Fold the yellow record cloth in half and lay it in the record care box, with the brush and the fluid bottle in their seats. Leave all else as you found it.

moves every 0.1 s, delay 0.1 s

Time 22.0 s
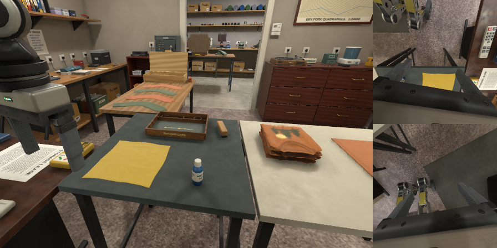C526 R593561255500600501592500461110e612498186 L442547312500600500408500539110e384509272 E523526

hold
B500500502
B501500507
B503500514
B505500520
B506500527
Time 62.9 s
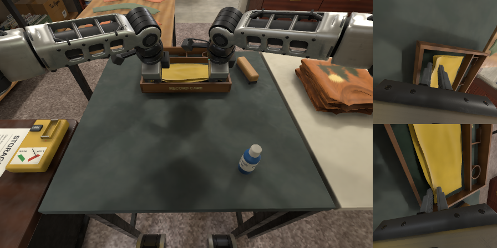C551 R521591371499591542500458591018e577529304 L477591371500591542500458591014e420536304 E500552

hold
R500500500500500500506 L500500500500500500506
hold
L500500500
hold
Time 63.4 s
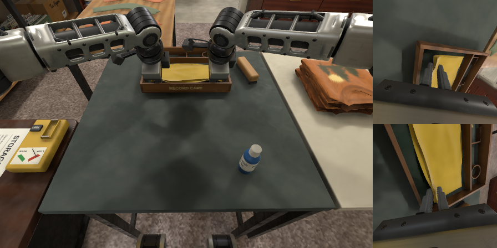C551 R522591371499591542500458591013e578529304 L477591371500591542500458591013e420536304 E500552

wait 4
R500496497 L499496498
R501491495 L499491496501500500500
R502488494 L500488496
R501487493500500500505 L500487495500499500505
R501485493499500499500 L500486494
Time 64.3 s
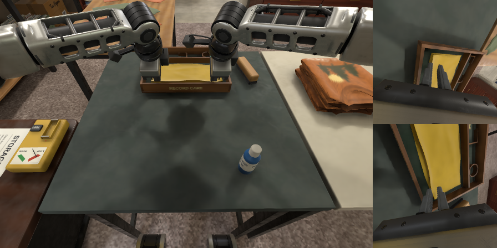C551 R522587369499591542500458591014e579528303 L476587369500591543500457591013e419534303 E500552

R500484494499500499506 L501485493500500500506e497489500
R500484494499500500500e502488499 L501484493499500500500
R500484494498500500505 L501484493498500500506
R500485495498500500500 L501484493498500500500
R500487495498500500504 L500486494497500500503
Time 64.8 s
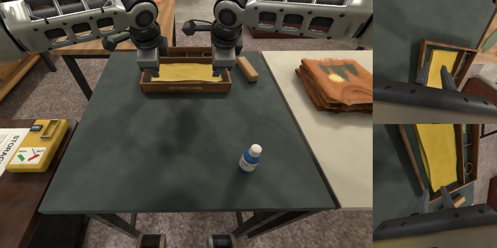C551 R522578365500592540500460592029e581522303 L477578365500591541500459591030e417529303 E500552

R500487496498500500500 L499487496
R500489496498500500500 L499489498498500500500
L500493499
R500499500499500500500
hold
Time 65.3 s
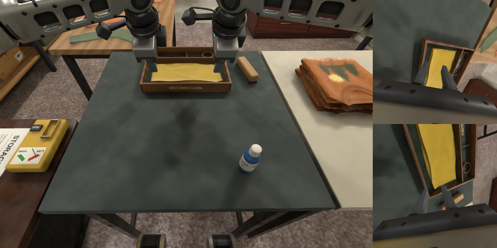C551 R522573363500593537500463593033e581519302 L477572364500593538500462593033e417526303 E500552

hold
R502497492498500500504 L497495493498500500506
R505494483496500500509 L494490486497500500513
R507491478496500500500 L491486483497500500500
R507491477495500500506 L489485482497501500509
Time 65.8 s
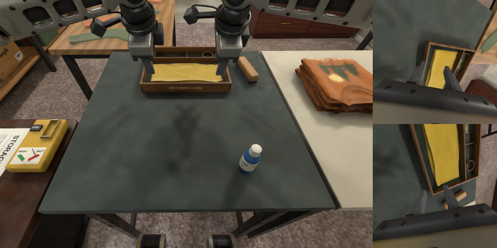C551 R523571359500594533500467594042e583519301 L475570360500594535500465594046e415525302 E500552

R507492475494500500500 L487485479496501500500
R507493473494500500507 L485485476496500500510
R507493470494500500500e513493492 L485485475496500500500
R507494468493500500506e512492492 L485487475496500500510
R505496467493500500500 L485488473496500500500
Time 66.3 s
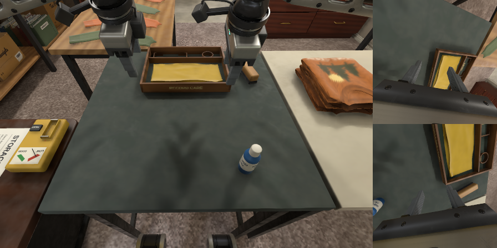C551 R527566343499597523500477597061e590516297 L467561347500596529501471596075e406522298 E500552

R504498466494500500500 L485489472495500500508
R505499466494500500500 L484491471496500500500e482494486
R507500466494500500503 L483492470496500500506e481494484
R505499466495500500500 L482493469496500500500
R504499467495500499500 L483494469496500500507
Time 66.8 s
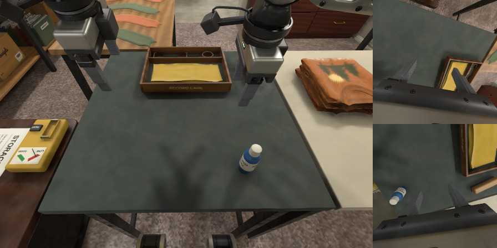C551 R530566324499599513500487599064e597515293 L458556331501598522501478598089e396519290 E500552

R504501467495500499500 L482494470497500500500
R504503468495500500500 L483494472497500500506
R503502469496500500500 L484494473497500500500
R502502470496500500503e505497495 L484495474497500500504
R502503472496500500500 L484496475
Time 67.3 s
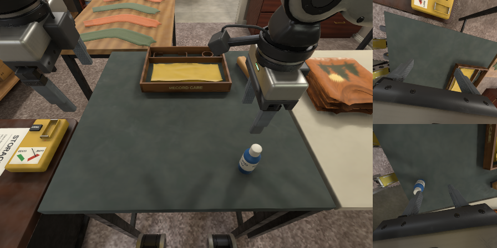C551 R532566306500600505500495600065e602515289 L449552315501599517501483599106e386519279 E500552

R503503475497500500500 L485497476498500500504
R503503478497500500500 L487499479
R502503481 L489499482498500500500
R501502489 L493499489
R501500497499500500504
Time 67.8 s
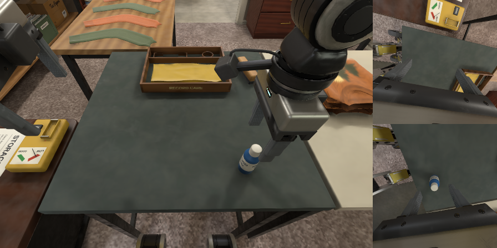C551 R533568294500600500500500600067e605515287 L441551303501599514501486599110e379519269 E500552

hold
R500500500500500500497
hold
hold
R500500501500500500507
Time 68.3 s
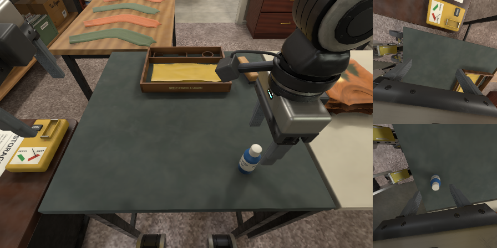C551 R533568294500600500500500600071e605515287 L441551303501599514501486599110e378520268 E500552

hold
R500500500
R500501499
R500505499
R500509500500500500494
R501512501
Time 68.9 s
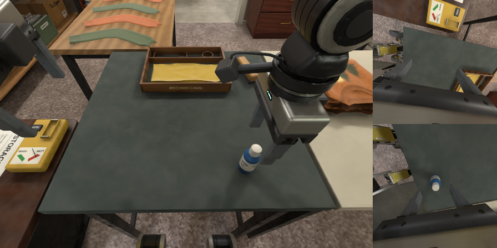C551 R533569294500600500500500600068e605516287 L441551303501599514501486599110e378520268 E500552

R501513501500500500495
R501515500
R500517499500500500496
R500517499
R500517499500500500497
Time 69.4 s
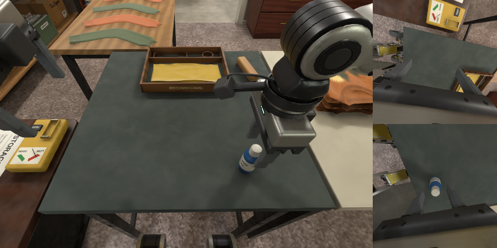C551 R534577294500600500500500600055e605520287 L441551303501599514501486599110e378520268 E500552

R500516500
R500515500e499504501
R500512500
R501510500
R501506500
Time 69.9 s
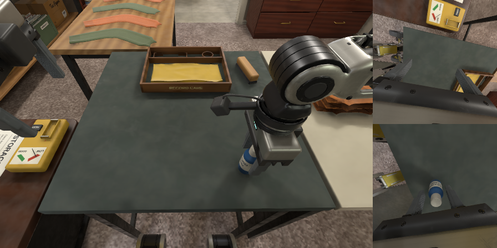C551 R534585294500600500500500600052e605523288 L441551303501599514501486599110e378519268 E500552

R500502500500500500503
hold
R500500500500500500494
hold
R500500500500500500494
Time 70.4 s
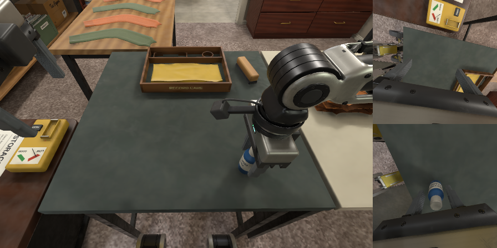C551 R534587294500600500500500600048e605524288 L441551303501599514501486599110e378519268 E500552

hold
R500500500500500500494
hold
R500500500500500500494
hold
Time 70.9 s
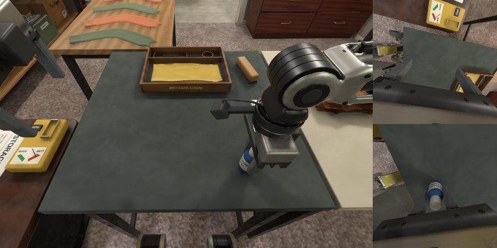C551 R534587294500600500500500600036e605524288 L441551303501599514501486599110e378519268 E500552

R500500500500500500494
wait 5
R501490502
R501481504
R501479506
R500480509499500500500
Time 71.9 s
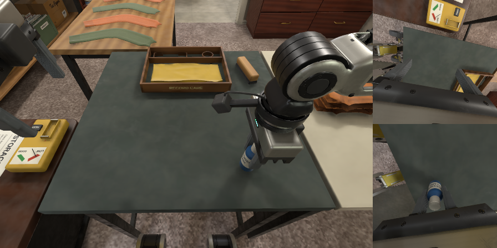C551 R534583295500600500500500600033e606522287 L441551303501599514501486599110e378519268 E500552

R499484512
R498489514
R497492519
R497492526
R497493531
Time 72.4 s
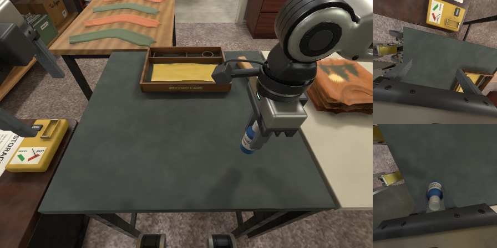C551 R534575302500600499500501600033e604519288 L441551303501599514501486599110e378519268 E500552

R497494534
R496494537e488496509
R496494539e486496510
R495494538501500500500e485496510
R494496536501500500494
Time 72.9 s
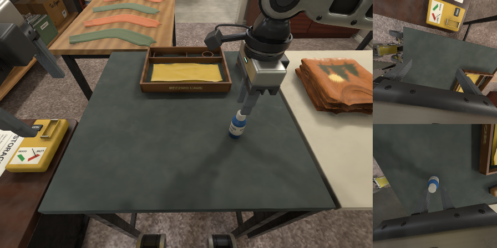C551 R532571319500600499500501600027e598518293 L441551303501599514501486599110e378519268 E500552

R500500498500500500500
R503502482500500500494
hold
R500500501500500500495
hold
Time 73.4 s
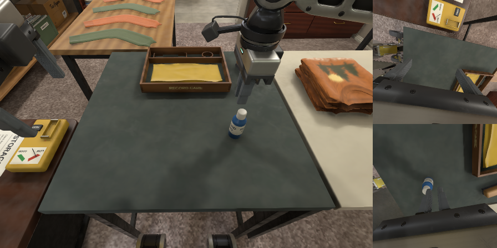C551 R531570325499600499500501600015e596518295 L441551303501599514501486599110e378520268 E500552

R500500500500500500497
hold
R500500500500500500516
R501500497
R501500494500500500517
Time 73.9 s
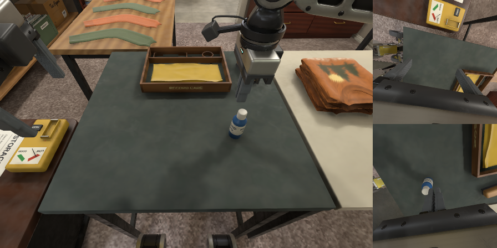C551 R531570325499600499499501600016e596518294 L441551303501599514501486599110e378519268 E500552

R501500493
R501500493501500500514
R501500493
R501500492500501500516
R501500493
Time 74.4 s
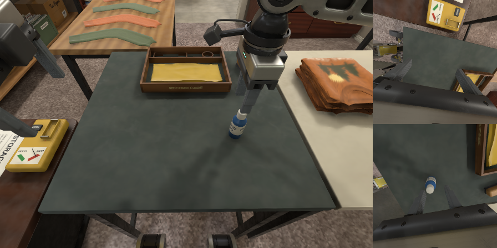C551 R532570322499600500500500600047e598518293 L441551303501599514501486599110e378520268 E500552

R500500494500500500503
R500503495
R501508495
R501514496
R500518498500500500496
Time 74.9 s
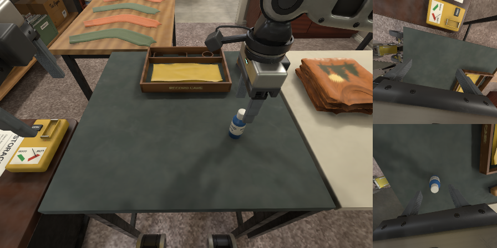C551 R532572318500600500500500600066e599519292 L441551303501599514501486599110e378519268 E500552

R500520498
R501518499500500500494
R501516500e500503500
R501516500500500500497
R500515500
